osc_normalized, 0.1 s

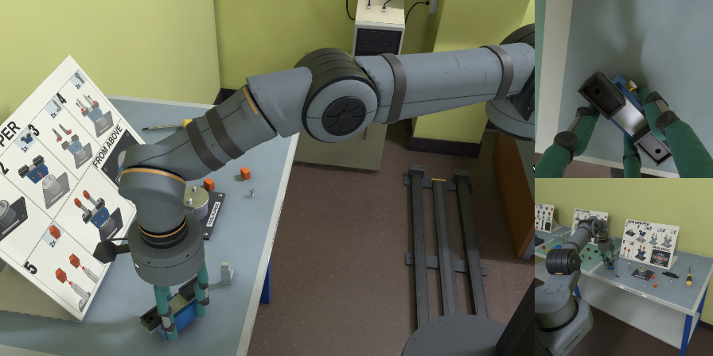R 666 291 36, 2 1 -100, 83 -56 1, 53. Base. Camera 436 707 733, 15 -73 -67, -98 -19 -1

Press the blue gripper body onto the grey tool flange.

[-0.002, 0.000, 0.059, 0.000, 0.000, 0.000, 0.41, 0.000, 0.000, 0.000]
